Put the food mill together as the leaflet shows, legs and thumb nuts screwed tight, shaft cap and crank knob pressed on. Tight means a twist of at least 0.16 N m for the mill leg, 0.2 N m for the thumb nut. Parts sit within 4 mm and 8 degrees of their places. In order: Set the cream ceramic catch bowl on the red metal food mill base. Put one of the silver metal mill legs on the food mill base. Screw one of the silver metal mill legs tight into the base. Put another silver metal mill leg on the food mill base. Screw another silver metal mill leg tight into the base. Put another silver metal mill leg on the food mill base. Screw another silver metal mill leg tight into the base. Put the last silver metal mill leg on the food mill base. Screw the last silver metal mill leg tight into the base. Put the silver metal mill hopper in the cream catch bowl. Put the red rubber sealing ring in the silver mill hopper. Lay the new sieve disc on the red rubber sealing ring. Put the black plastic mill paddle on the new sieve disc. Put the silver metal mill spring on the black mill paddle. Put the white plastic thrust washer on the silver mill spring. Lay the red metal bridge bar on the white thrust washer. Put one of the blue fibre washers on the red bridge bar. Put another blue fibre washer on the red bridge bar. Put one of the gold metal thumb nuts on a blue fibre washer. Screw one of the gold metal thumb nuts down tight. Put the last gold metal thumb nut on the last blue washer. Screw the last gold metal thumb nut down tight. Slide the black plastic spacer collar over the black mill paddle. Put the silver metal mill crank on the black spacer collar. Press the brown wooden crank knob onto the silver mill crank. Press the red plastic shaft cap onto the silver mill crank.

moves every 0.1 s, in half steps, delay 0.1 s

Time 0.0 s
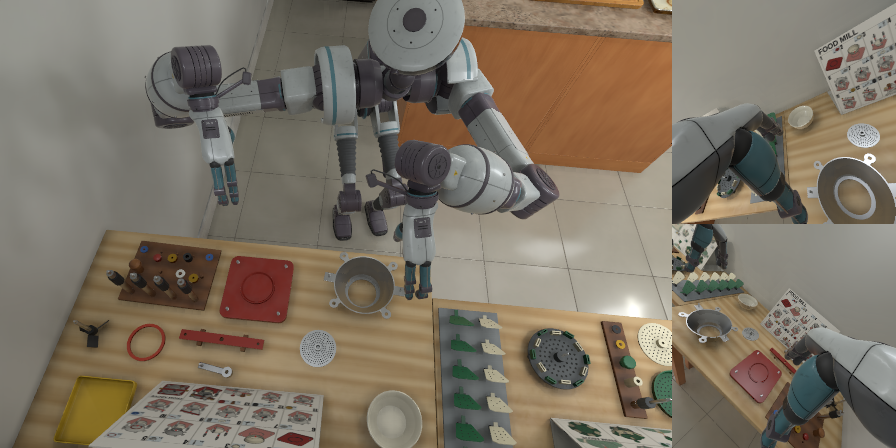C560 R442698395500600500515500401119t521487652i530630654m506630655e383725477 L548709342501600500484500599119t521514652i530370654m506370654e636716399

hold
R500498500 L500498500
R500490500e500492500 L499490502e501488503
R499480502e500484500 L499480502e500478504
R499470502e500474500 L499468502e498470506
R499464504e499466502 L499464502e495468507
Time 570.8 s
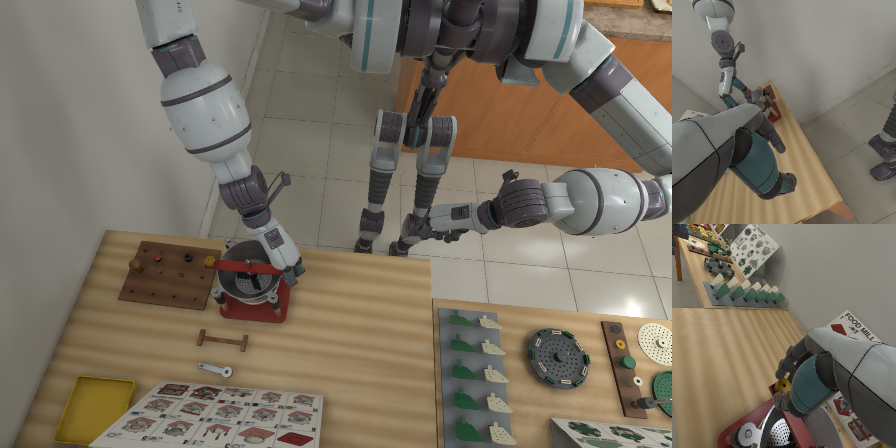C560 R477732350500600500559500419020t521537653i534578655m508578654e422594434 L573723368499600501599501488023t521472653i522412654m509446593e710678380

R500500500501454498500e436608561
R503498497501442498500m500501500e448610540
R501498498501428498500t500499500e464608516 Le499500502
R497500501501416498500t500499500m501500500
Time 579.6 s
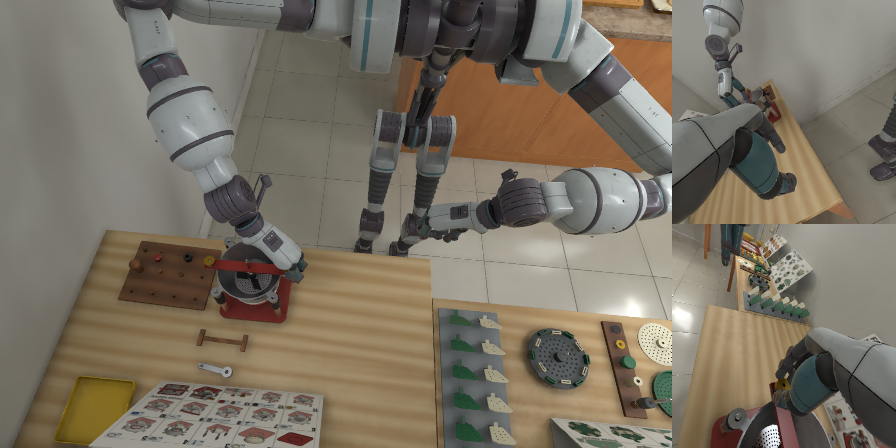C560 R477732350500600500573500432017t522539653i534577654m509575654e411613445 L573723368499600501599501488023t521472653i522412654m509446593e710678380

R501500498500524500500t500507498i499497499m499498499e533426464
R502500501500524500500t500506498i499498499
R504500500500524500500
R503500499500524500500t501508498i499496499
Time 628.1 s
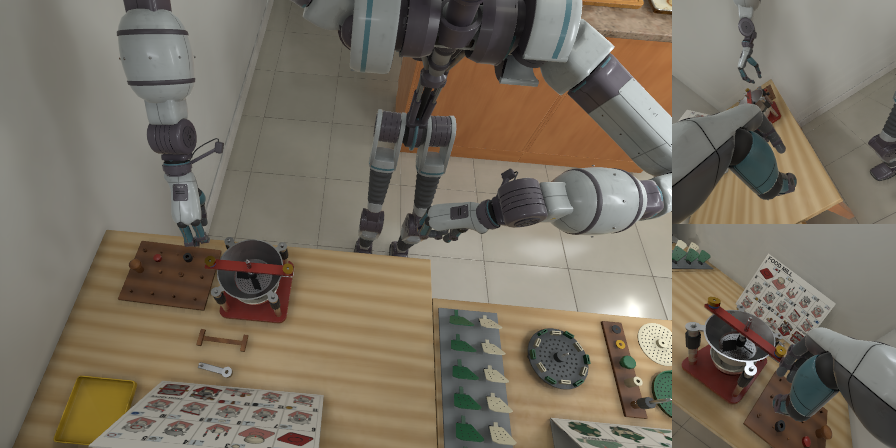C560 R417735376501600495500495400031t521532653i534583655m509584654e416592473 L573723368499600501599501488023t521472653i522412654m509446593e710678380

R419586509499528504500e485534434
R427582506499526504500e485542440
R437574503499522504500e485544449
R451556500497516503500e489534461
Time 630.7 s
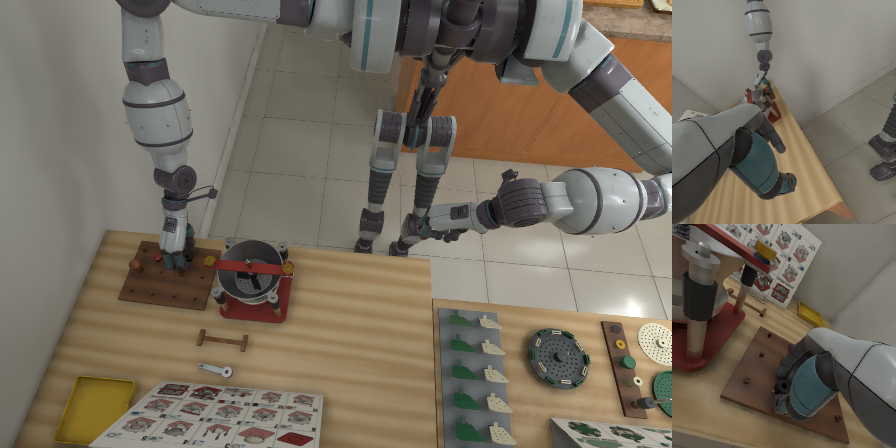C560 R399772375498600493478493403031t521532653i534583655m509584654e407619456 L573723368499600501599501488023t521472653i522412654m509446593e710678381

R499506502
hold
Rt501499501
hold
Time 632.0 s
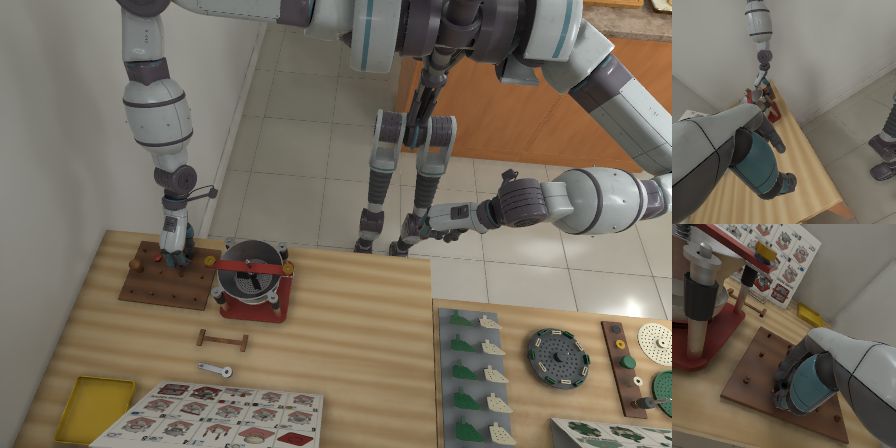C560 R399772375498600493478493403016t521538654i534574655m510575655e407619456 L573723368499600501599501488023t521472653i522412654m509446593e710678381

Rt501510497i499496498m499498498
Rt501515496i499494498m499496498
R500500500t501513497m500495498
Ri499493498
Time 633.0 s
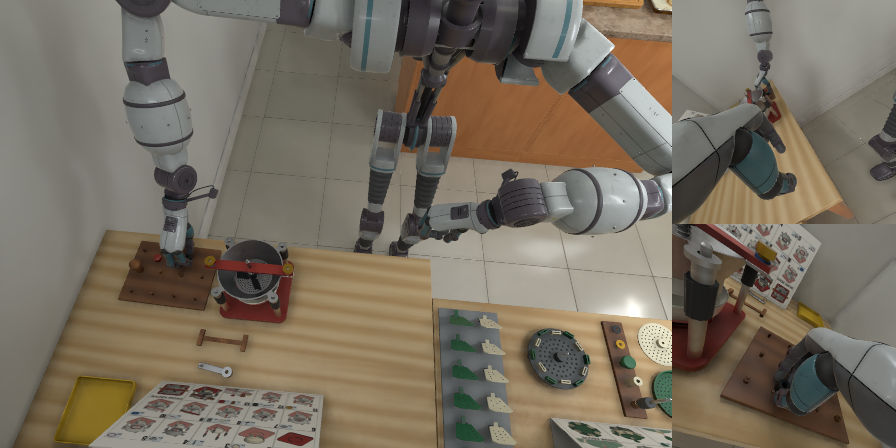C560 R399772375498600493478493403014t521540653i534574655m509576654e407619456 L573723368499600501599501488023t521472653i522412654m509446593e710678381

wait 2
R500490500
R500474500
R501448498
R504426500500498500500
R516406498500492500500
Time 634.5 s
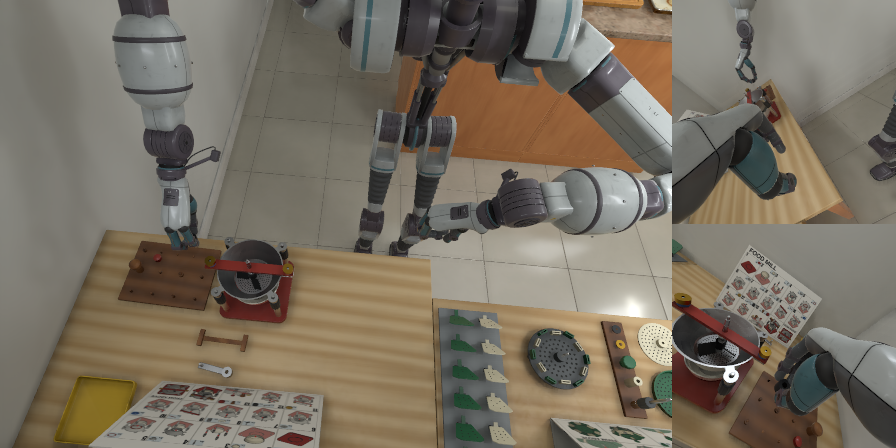C560 R419727369499600493497493400014t521540653i534574655m509576654e423580463 L573723368499600501599501488023t521472653i522412654m509446593e710678381

R592444456501484498500e531458476
R595458453501484498500
R596472451501484498500
R586490454501486498500
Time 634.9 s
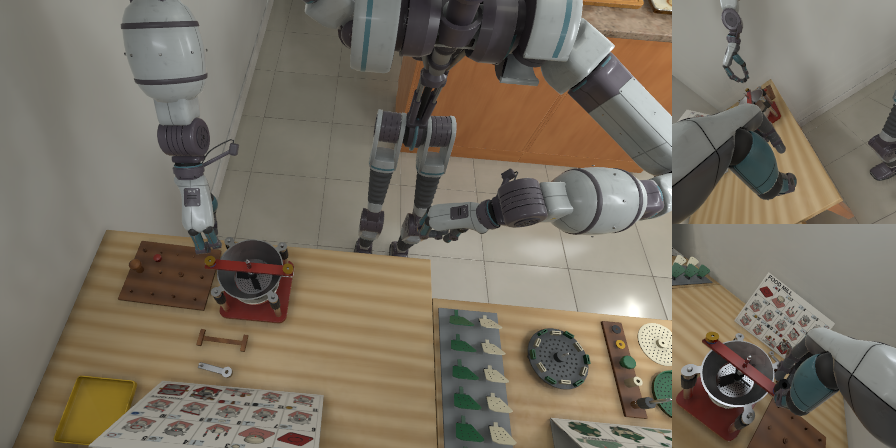C560 R437716360500600493509493401014t521540653i534574655m509576654e430571454 L573723368499600501599501488023t521472653i522412654m509446593e710678381

R571502461500488500500
R549508472498490499500
R531506482
R514504492499498497500
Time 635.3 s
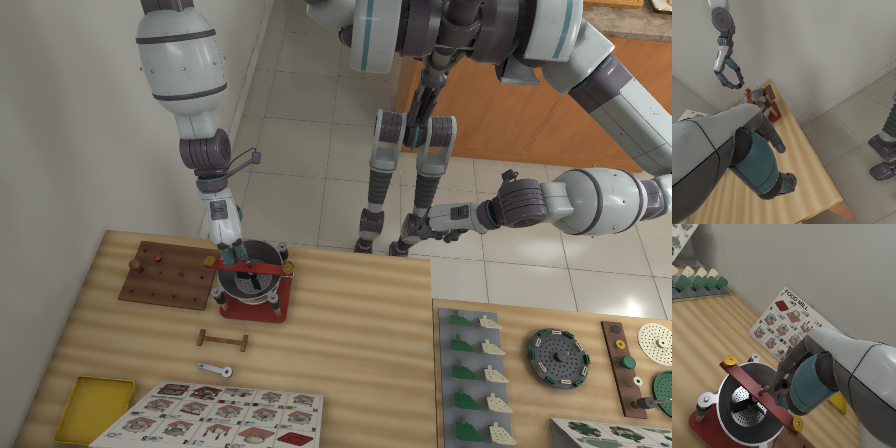C560 R450716353500600494516494402014t521540653i534574655m509576654e435569443 L573724367499600501599501488023t521472653i522412654m509446593e710678381

hold
hold
hold
hold
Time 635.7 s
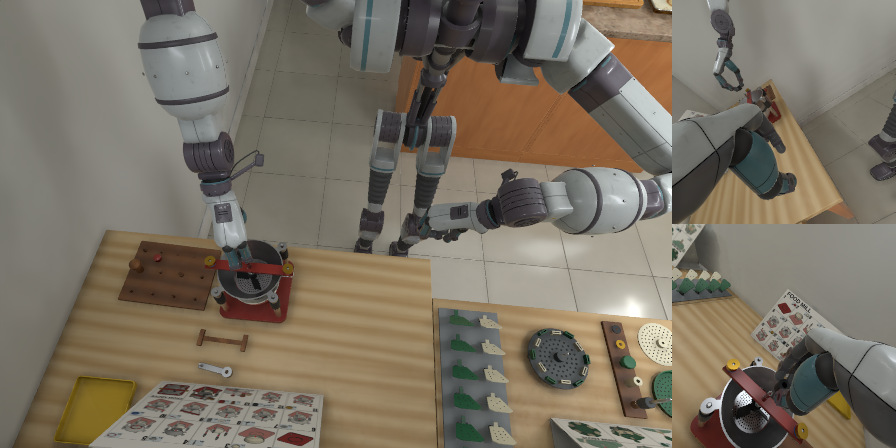C560 R451716352501600493516493402014t521540653i534574655m509576654e434570442 L573723368499600501599501488023t521472653i522412654m509446593e710678381

hold
R504512500
R506524500498500499500
R506530500
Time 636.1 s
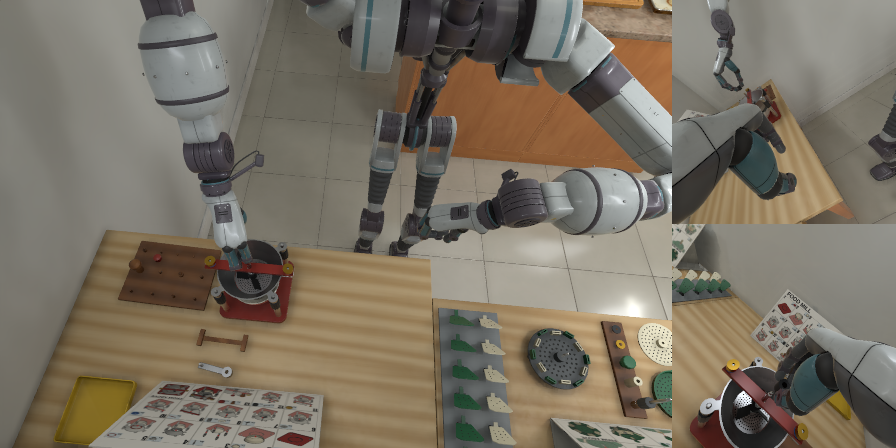C560 R452718352501600493516493402014t521540653i534574655m509576654e435571440 L573723368499600501599501488023t521472653i522412654m509446593e710678381

R503522499e492516488
Re494508498
hold
hold
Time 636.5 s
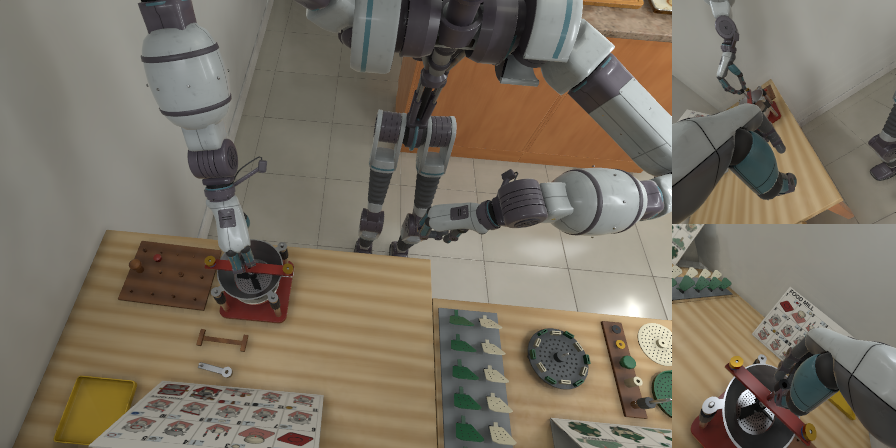C560 R452722352502600493516492402014t521540653i534574655m509576654e434573438 L573723367499600501599501488023t521472653i522412654m509446593e710678381

hold
hold
R501504498
R501508498
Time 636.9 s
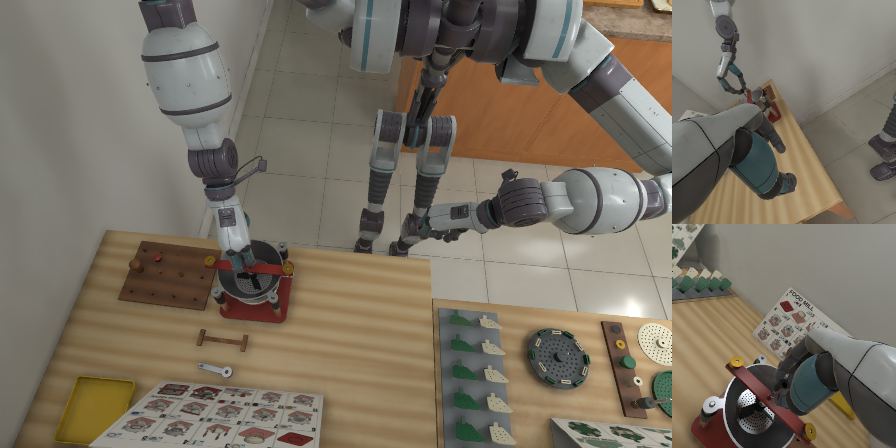C560 R453721352502600493516492402014t521540653i534574655m509576654e434573438 L573723368499600501599501488023t521472653i522412654m509446593e710678381

R500512500498500499500
R500512500
R500512500
R500512500
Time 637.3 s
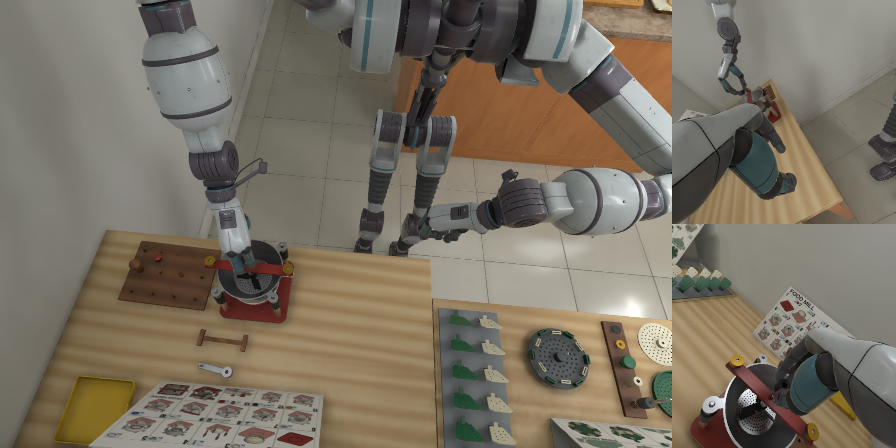C560 R453723352502600492516491402014t521540653i534574655m509576654e433574437 L573723368499600501599501488023t521472653i522412654m509446593e710678381

R502512501
R502512501
R500510500
R500512500
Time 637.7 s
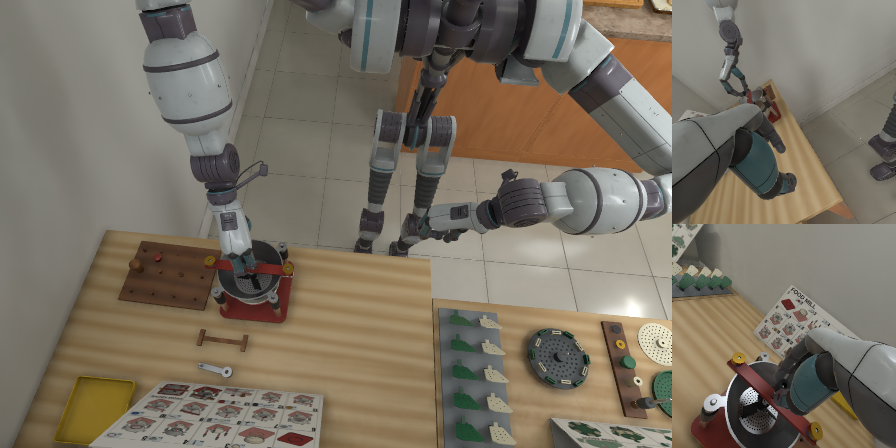C560 R453726352502600492516492402014t521540653i534574655m509576654e433576435 L573723368499600501599501488023t521472653i522412654m509446593e710678381

R500512500
R500512500
R500512500t503512497i498493498
R500512500
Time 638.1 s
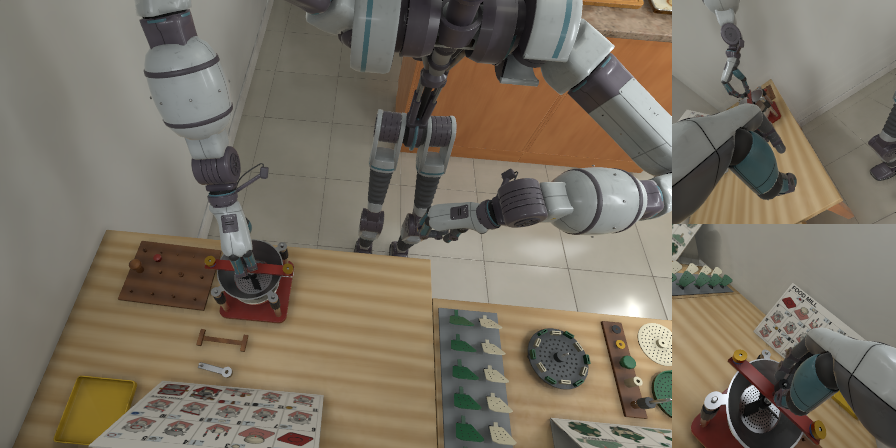C560 R453728352502600492516492402014t521540653i534574655m509576654e432577433 L573723368499600501599501488023t521472653i522412654m509446593e710678381

R500512500
R500510500t501508498i499494498m500497499
R500512500
R501512498
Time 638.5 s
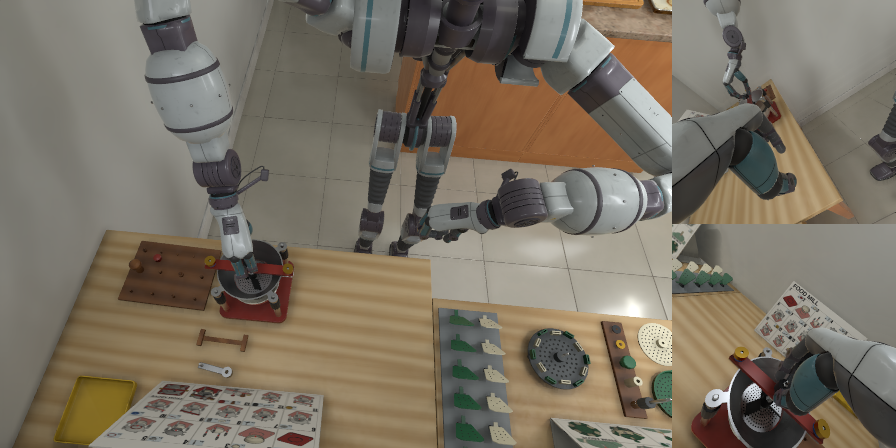C560 R453730352502600492516492402015t522539654i534574655m509575654e432579432 L573723368499600501599501488023t521472653i522412654m509446593e710678381

R500512500
R500512500
R500512500
R500512500
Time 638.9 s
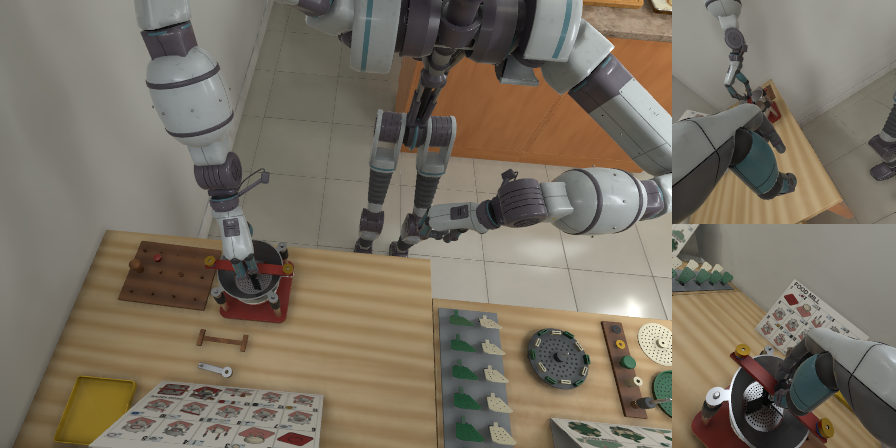C560 R453733352502600492516491402015t521539654i534574655m509575654e432580430 L573723368499600501599501488023t521472653i522412654m509446593e710678381

R500500500t502511497m500496498
hold
hold
hold
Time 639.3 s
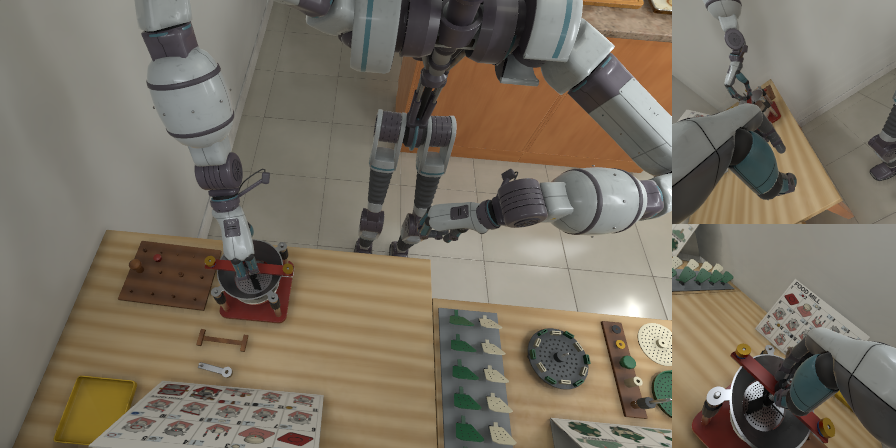C560 R453733352502600492516492402014t521539653i534574655m509575654e432580430 L573723368499600501599501488023t521472653i522412654m509446593e710678381

hold
hold
Rt501506498i499496499m500498499
Rt500501500i500499500m500499500
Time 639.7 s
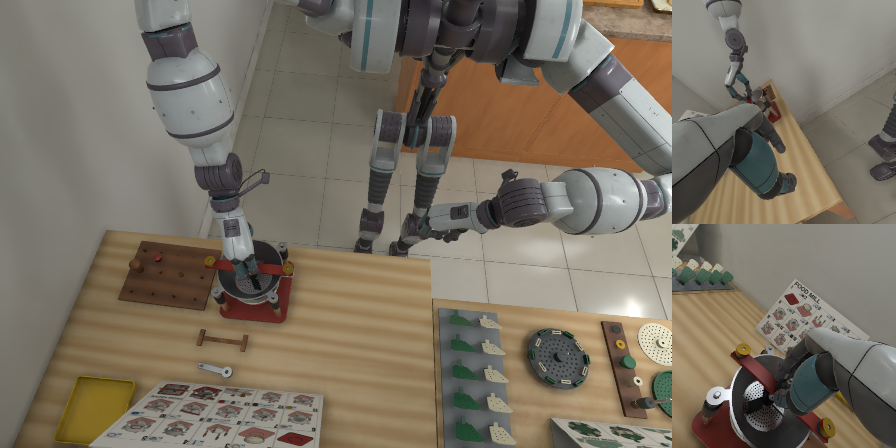C560 R453733352502600492516492402014t521539653i534574655m509575654e432580430 L573723368499600501599501488023t521472653i522412654m509446593e710678381

Rt500499500i500501500m500501500
hold
R500500500t500499500i500501500m500501500
Ri500501500m500501500
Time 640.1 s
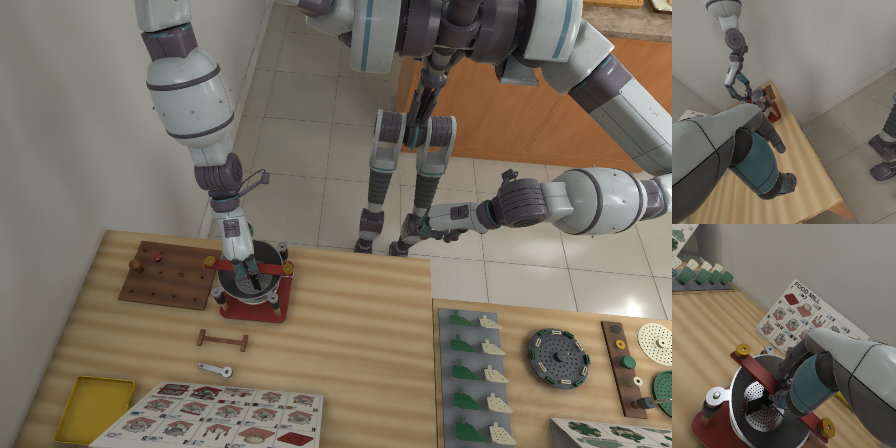C560 R453733352502600492516491402018t521537654i534575655m509577654e432580430 L573723368499600501599501488023t521472653i522412654m509446593e710678381

Rt500496500i500505500m500505500
Rt500495500i500507500m500506500
Rt500497500m500504500
hold
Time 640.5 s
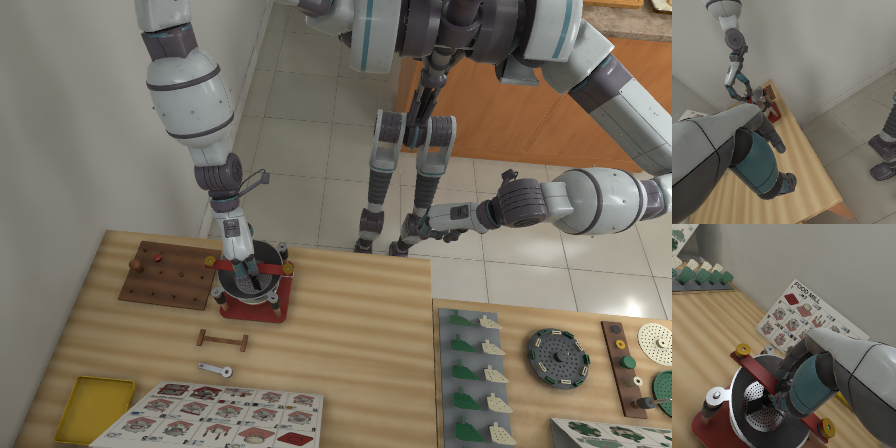C560 R453733352502600492516491402027t521533654i534581655m509582654e432580430 L573723368499600501599501488023t521472653i522412654m509446593e710678381

R500490500t501501500i499500500
R500468500
R500448500
R502440501
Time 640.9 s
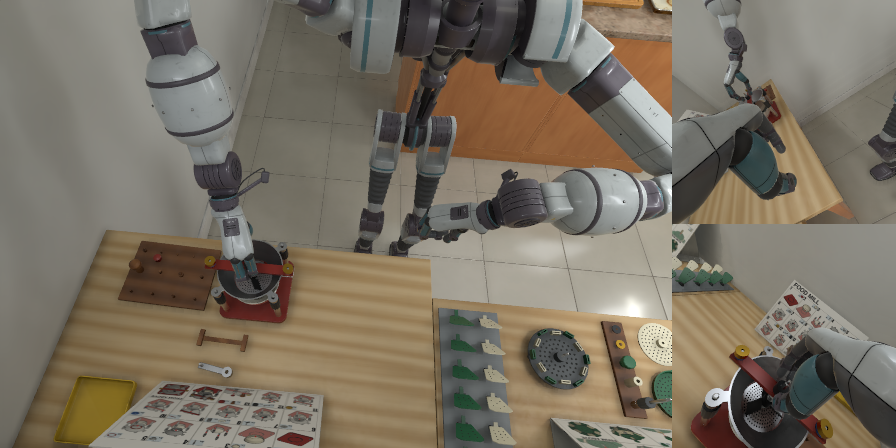C560 R453729352502600492516491402027t522534654i533582655m510582654e433576434 L573723367499600501599501488023t521472653i522412654m509446593e710678381

R501448503
R500464500
R498480499
hold
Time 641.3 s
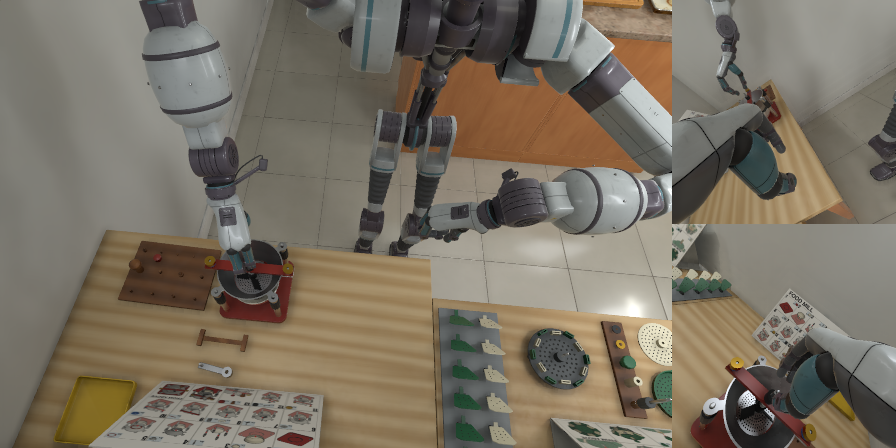C560 R453720352502600492516491402027t522534654i533581655m510582654e434571440 L573723368499600501599501488023t521472653i522412654m509446593e710678381

hold
hold
hold
Ri500502500
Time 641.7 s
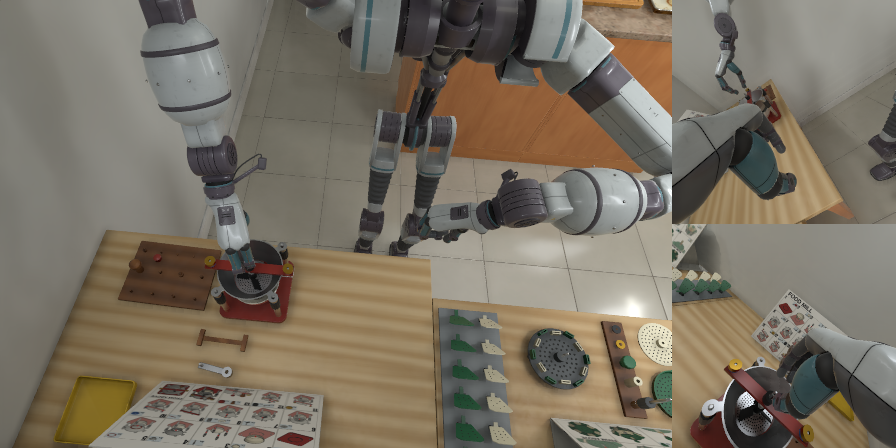C560 R453719352502600492516491402027t522534654i533581655m510582654e434571440 L573723368499600501599501488023t521472653i522412654m509446593e710678381

Rt499492501i499511502m499492495
Rt499476503i496528503m498478477
Rt500461500i495535500m498474457
Rt501462497i492533496m499485452
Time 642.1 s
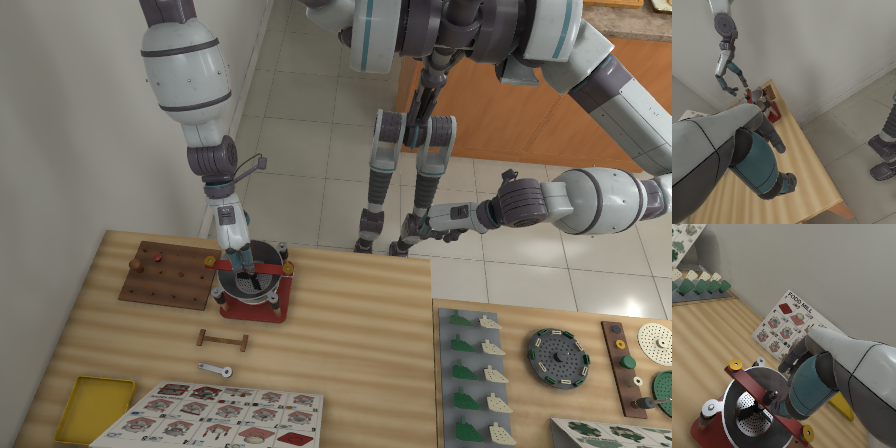C560 R453719352502600492516491402052t521512656i530608658m507560630e434571440 L573723368499600501599501488023t521472653i522412654m509446593e710678381

Rt501475496i492522495m501494464
Rt500488497m501499483
Ri497504499m501499493
hold
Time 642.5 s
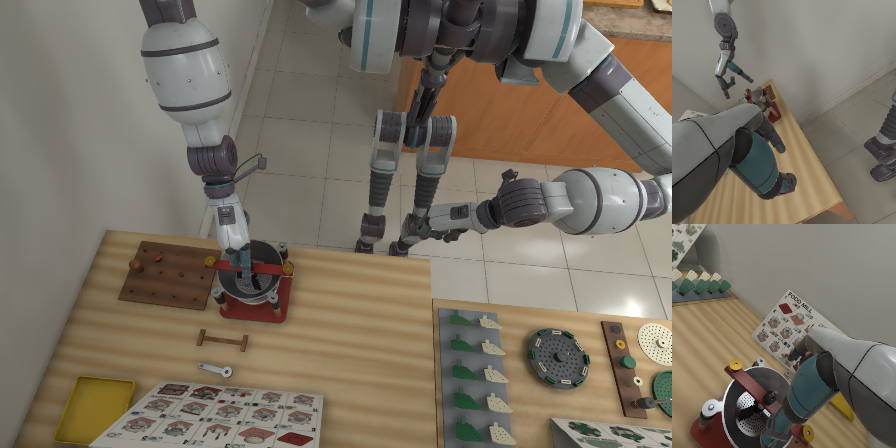C560 R453719352502600492516491402084t521487652i522630653m508555594e434571440 L573723368499600501599501488023t521472653i522412654m509446593e710678381

B500500502
B501502511
B502506525
B502510541
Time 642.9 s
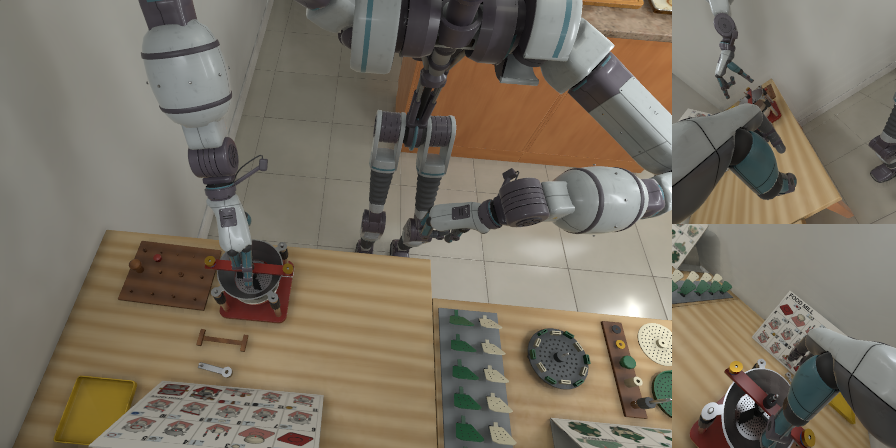C560 R456719348503600492519491402085t521486652i522630653m509555593e436571436 L576723367499600501600501491023t521472653i522412654m509446593e714678384

B503513555
B504515566
B504517574
B504518578
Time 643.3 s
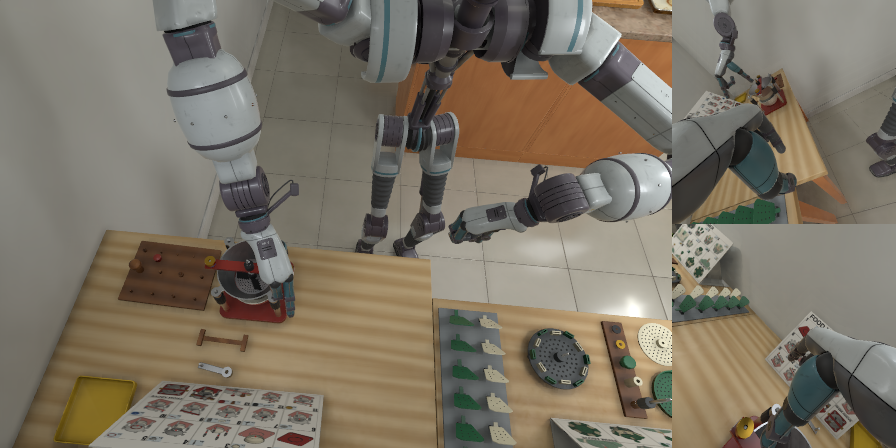C560 R486719327504600492536492407085t521486652i522630653m509555593e450571410 L601723367499600501600501508023t521472653i522412654m509446593e732678407

B504518579
B504518577
B504517571
B503514562
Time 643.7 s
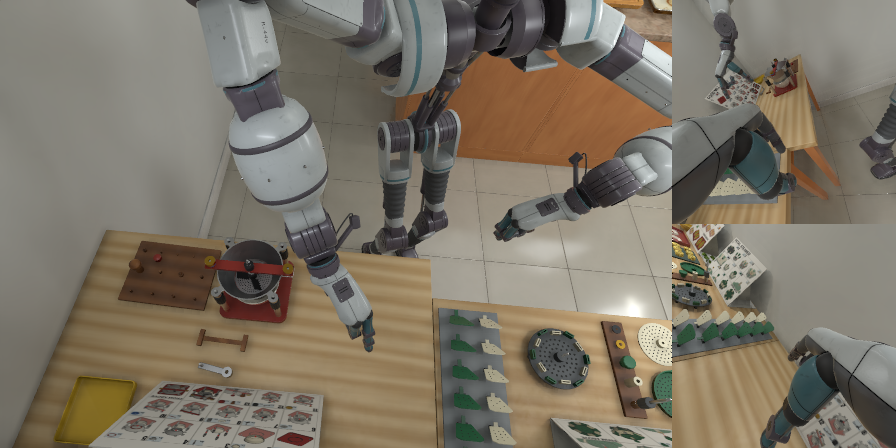C560 R526719310505600494555492417085t521486652i522630653m509555593e474571382 L630723372498600500596501529023t521472653i522412654m509446593e750678440

B503511550
B502508536
B501505520
hold
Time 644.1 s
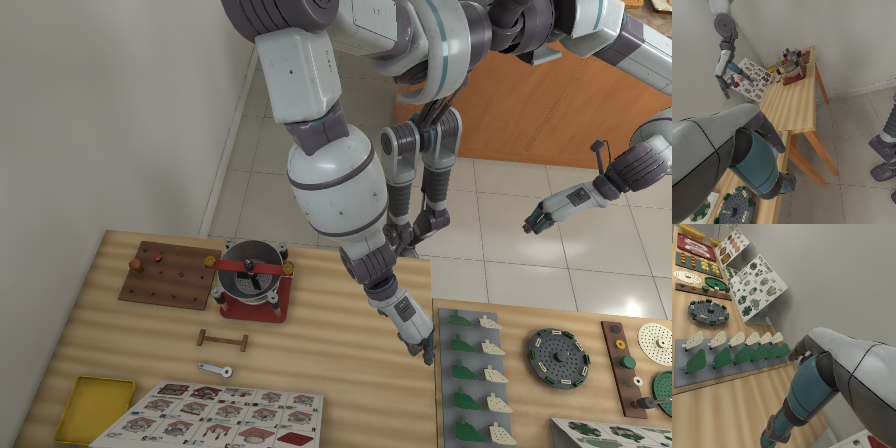C560 R548719304505600494564492423085t521486652i522630653m509555593e488571370 L644723378498600500592502540023t521472653i522412654m509446593e756678458

hold
hold
hold
hold
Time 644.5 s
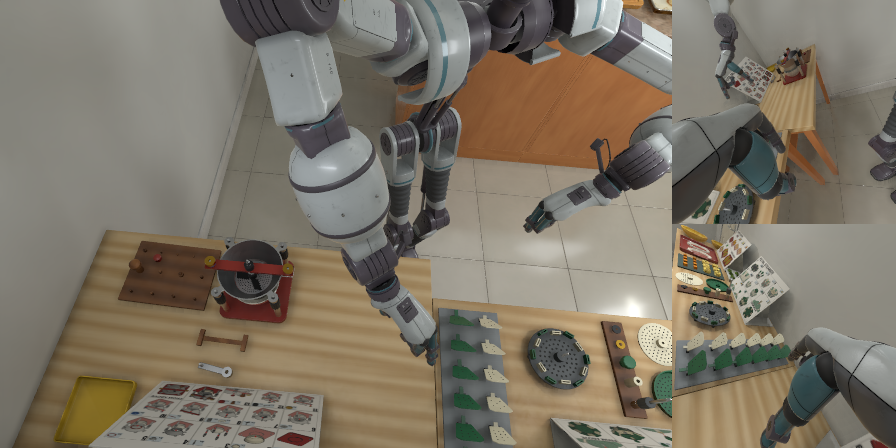C560 R547719304506600494564491423085t521486652i522630653m509555593e487571371 L643723378498600500592501540023t521472653i522412654m509446593e756678458

hold
hold
hold
hold
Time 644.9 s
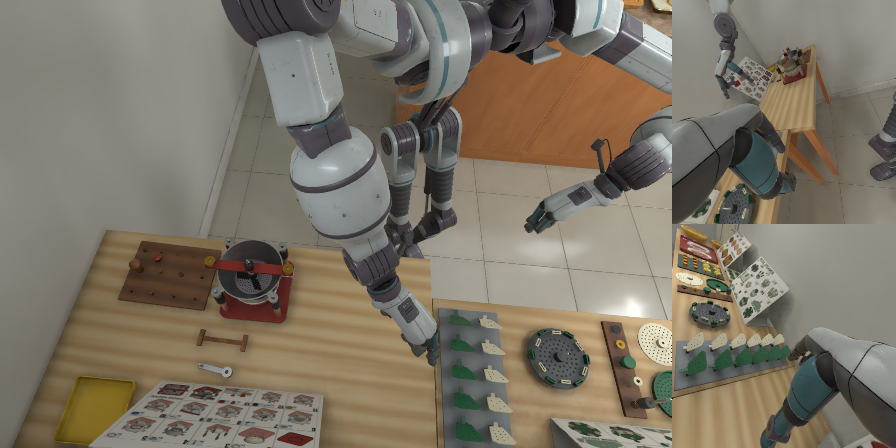C560 R548719304506600494564491423085t521486652i522630653m509555593e487571371 L644723378498600500592501540023t521472653i522412654m509446593e756678458

hold
R481508484499490502500t500507501i499490502
R462516470499482502500t500511501i499487502
R447522465499478502500t500513501i500485501
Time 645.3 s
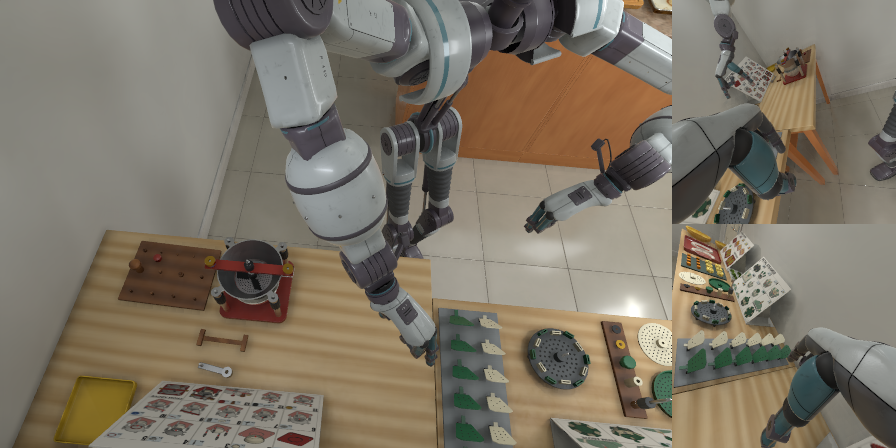C560 R545720301505600494568492427074t521493653i521621654m509555593e477578373 L644724378498600500592502540023t521472653i522412654m509446593e756678458

R443520469497480501500t500511500i500488500
R446518473497480501500t500511500i500490500e378638555
R454518474497480501500t500511500i500490500e407626546
R448520473499478504500t500511500i500490500e432614538
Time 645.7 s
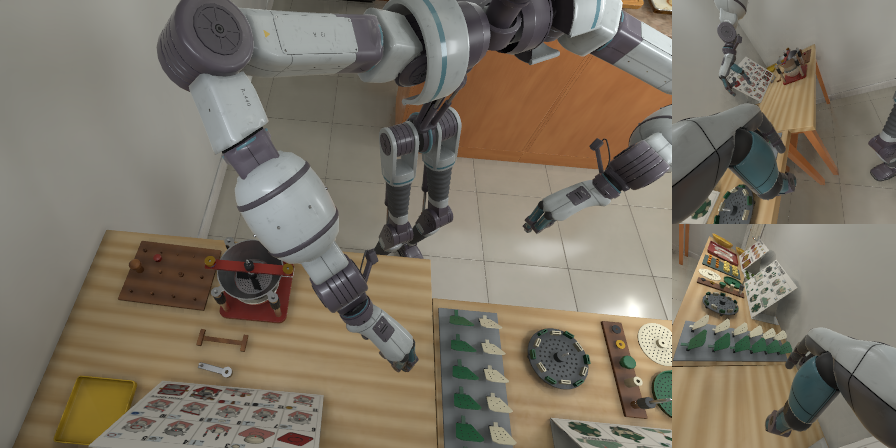C560 R534725296505600493578492438053t522507653i521606655m509555593e452605383 L643723378498600500592501540023t521472653i522412654m509446593e756678458

R434524472496474505500t500511500i500489500e449598532
R420530473497470503500t500511500i500489500e463586524
R407530475497466503500t500510500i501489500e474570518
R397536479497462503500t500509500i501495500e484562507
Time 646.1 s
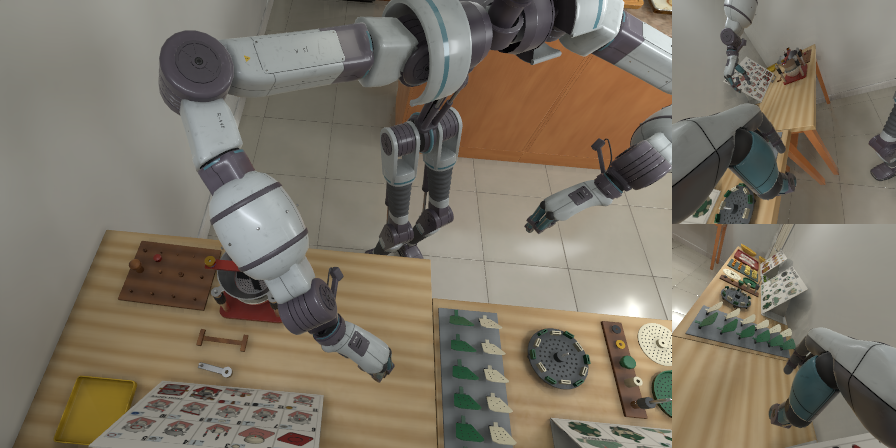C560 R520730290504600492589493455033t521520653i522593655m509555593e444623389 L644723378498600500592502540023t521472653i522412654m509446593e756678458

R393534482494460504500t500509500i501495500e490552503
R390534485494460504500t500499500
R388534491496460505500t500502499i500492499m500500498
R384534496496460505500t500501500i500498500m500499500
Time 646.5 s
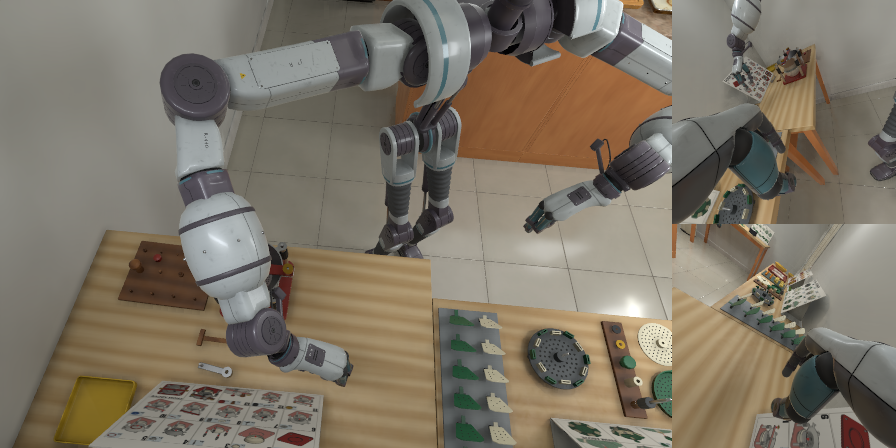C560 R498737287506599489598493482025t521525653i523587654m509555593e442634389 L644723378498600500592502540023t521472653i522412654m509446593e756679458

R383536502496460505500t500501500
R385538505494460504500t500505500i500497500m500500499
R384536506494460504500t500501500i500501500m500501500
R384536511494460504500t500501500i499500500
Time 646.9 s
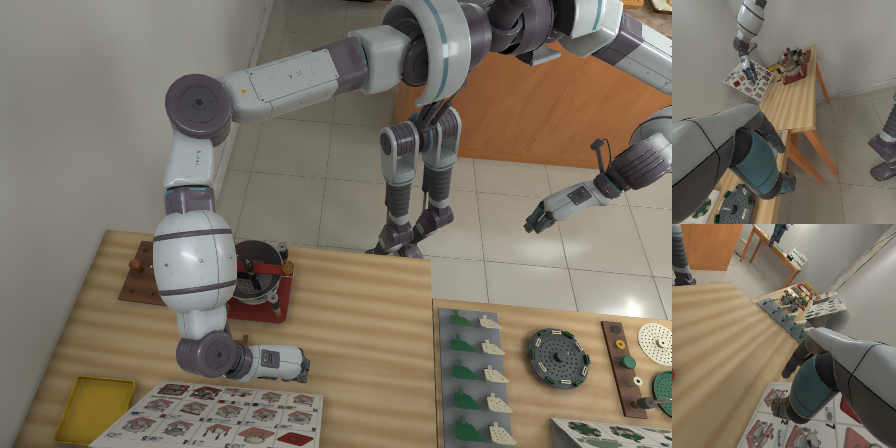C560 R476745288508599486599493511020t522529653i523584654m509554592e443643387 L644723378498600500592501540023t521472653i522412654m509446593e756679458

R385536515496460505500i500503500m500500501
R384536517496460505500
R384538522496460505500i500501500
R388538523495460502500t500501500e522576481
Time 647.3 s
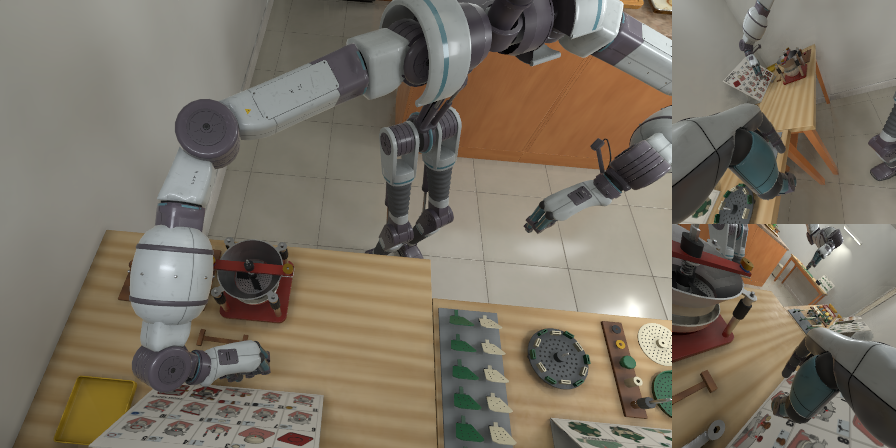C560 R454752291512598485592494538022t522528653i523587654m509554593e445655384 L644723378498600500592501540023t521472653i522412654m509446593e756679458

R404536527497466503500e521572478
R422534525497472503500
R445530521498480506500
R466518515500486504500
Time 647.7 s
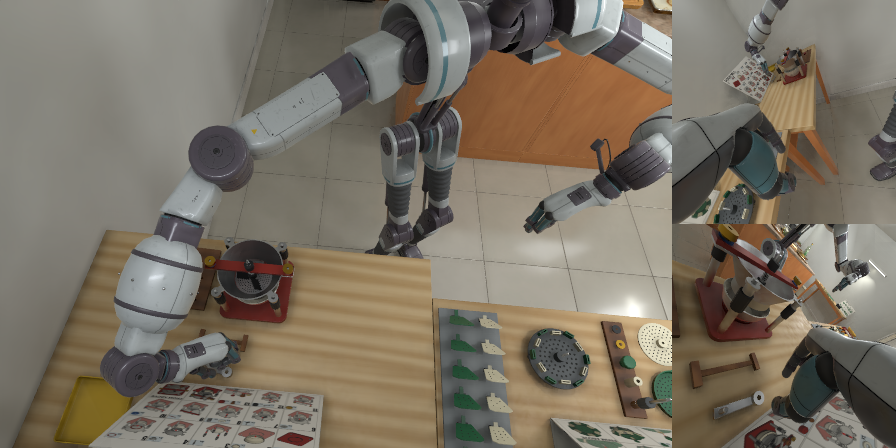C560 R439759295517597484582495557021t522529653i523587655m509554593e449668380 L643724378498600500592501540023t521472653i522412654m509446593e756678458

R481506510
hold
hold
R498500499499500502500
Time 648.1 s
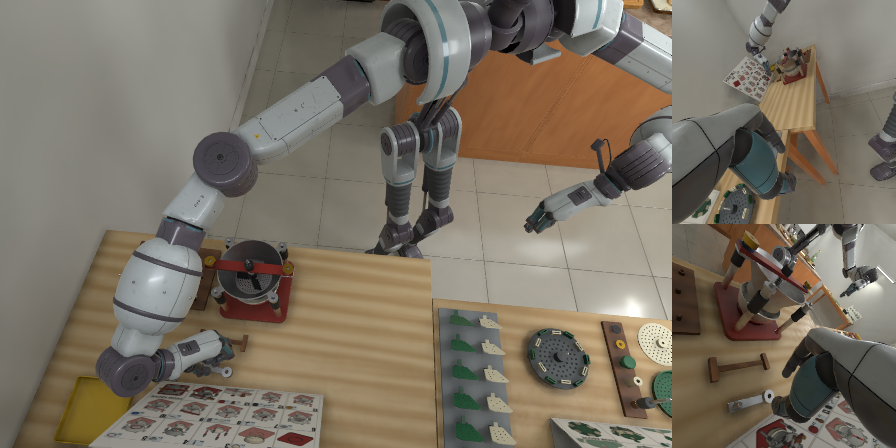C560 R436759297516598486581496559021t522529653i523587655m509554593e450669379 L644723378498600500592501540023t521472653i522412654m509446593e756678458

hold
R500500500
hold
R503512499500498500500
R507536494499494502500
R511558489
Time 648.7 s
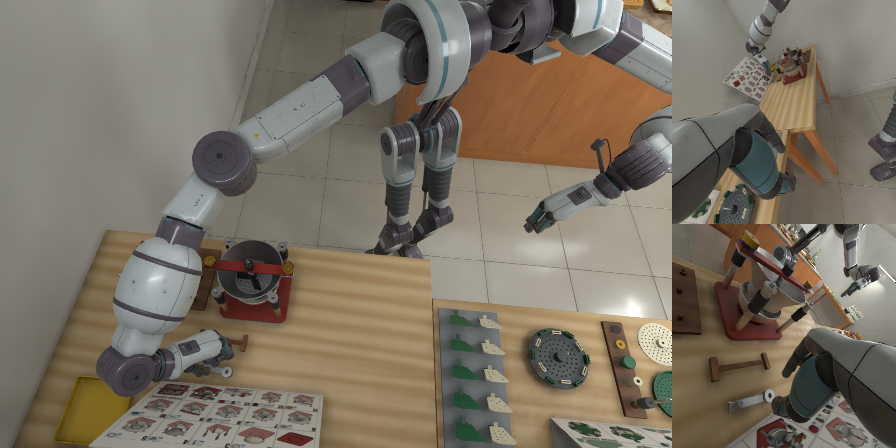C560 R437761297515598485580496560021t522529653i523587655m509554593e451671378 L644723378498600500592501540023t521472653i522412654m509446593e756678458

R511564487
R509554488502500501500
R507538494
R503522497
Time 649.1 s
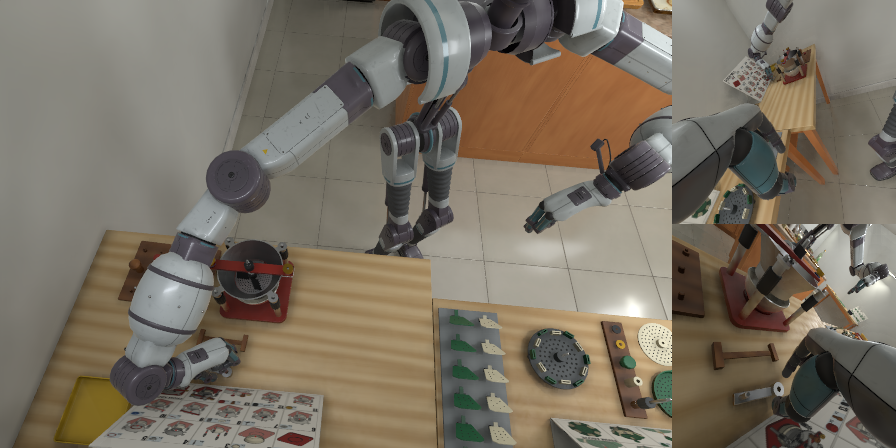C560 R439772294516598486579496561021t522529653i523587655m509554593e458680373 L644723378498600500592501540023t521472653i522412654m509446593e756678458

hold
hold
hold
hold
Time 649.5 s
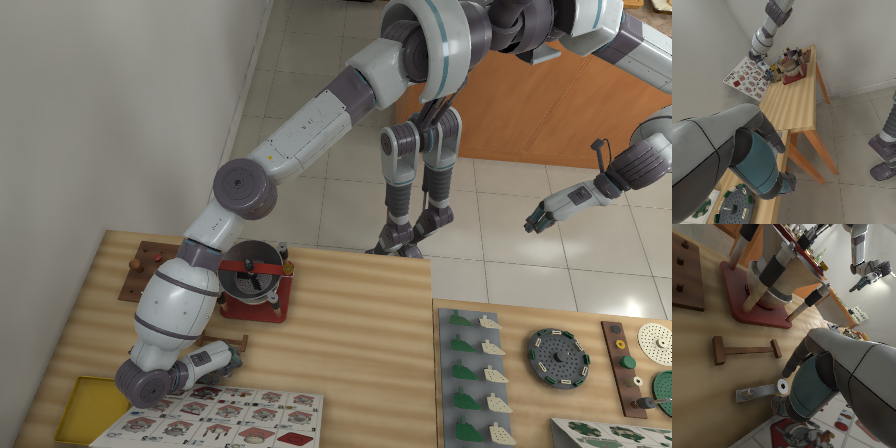C560 R439774294515598486579496561021t522529653i523587655m509554593e459681372 L644723378498600500592501540023t521472653i522412654m509446593e756678458

hold
R501504498498498499500
R501508498
R501512498
R501510498
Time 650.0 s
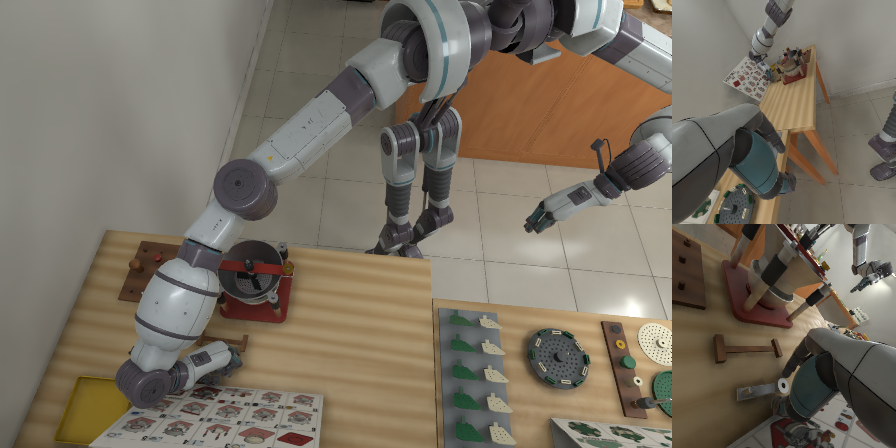C560 R439775294516598486578497562021t522529653i523587655m509554593e460682372 L644723378498600500592501540023t521472653i522412654m509446593e756678458

Rt500499500
hold
hold
Rt500500501i500499500
R502504501t500503500i500496500
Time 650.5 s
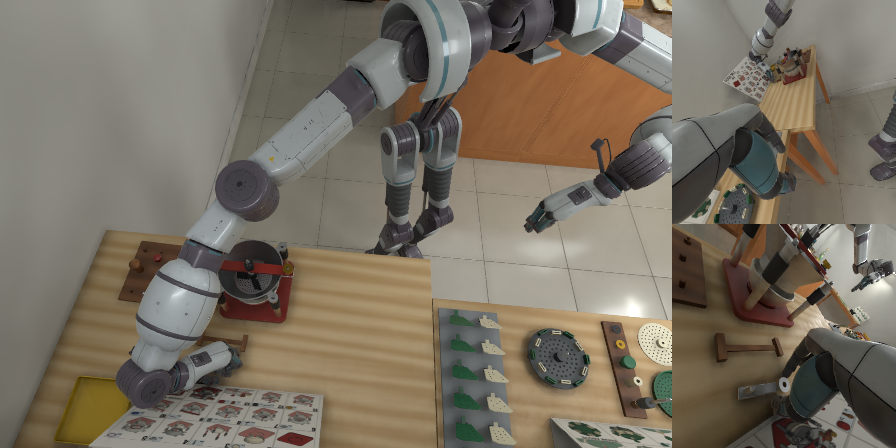C560 R439775294515598485578497562020t522530653i523587655m509554593e460682372 L644723378498600500592501540023t521472653i522412654m509446593e756678458

hold
Rt500504500i500496500
R503502499i500496500
Rt500504500i500496500
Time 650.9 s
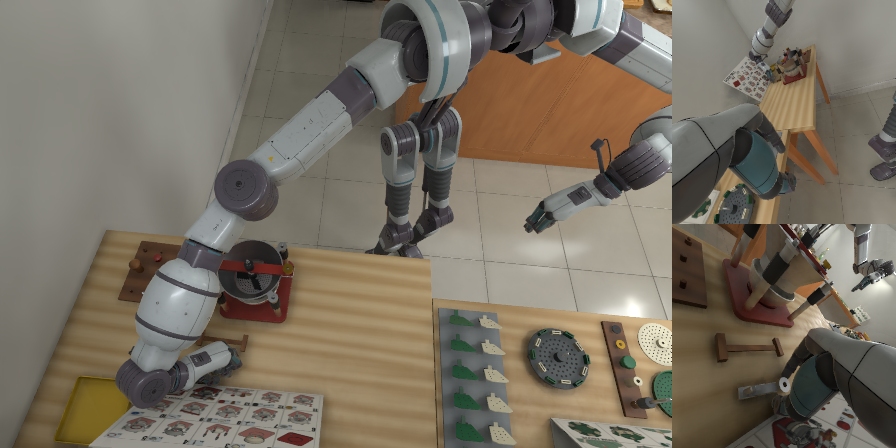C560 R439775294515598485578497562017t521531653i523583655m509554593e459682372 L644723378498600500592501540023t521472653i522412654m509446593e756678458

Rt500504500i500496500
R502502501t500504500i500496500
Rt500504500i500495500
Rt501505500i501495500
